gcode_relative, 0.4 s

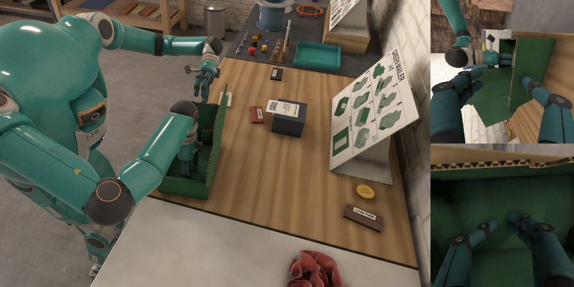R 436 -25 20, 1 4 -100, -2 100 4, 18, tips 0 -17 145, 12 18 148, -12 18 148. L 431 163 158, 3 -94 -35, -1 35 -94, 68, tips 0 43 146, 12 -42 147, -12 -42 146. Base. Camera 631 -620 742, -14 71 -70, 98 20 1

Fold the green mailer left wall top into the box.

T1 G91 G1 X0.0 Y0.0 Z0.0 A0.0 B0.0 C0.0 S28.3
T1 M100 (thumb) 0.0 2.1 0.3
T1 M100 (index) 0.0 -4.1 -0.4
T1 M100 (middle) 0.0 -3.5 -1.0
T2 G91 G1 X1.2 Y-27.4 Z7.1 A-13.3 B-0.6 C0.0 S72.5
T2 M100 (thumb) 0.0 1.4 0.0
T2 M100 (index) 0.0 -1.4 0.0
T2 M100 (middle) 0.0 -2.1 0.0
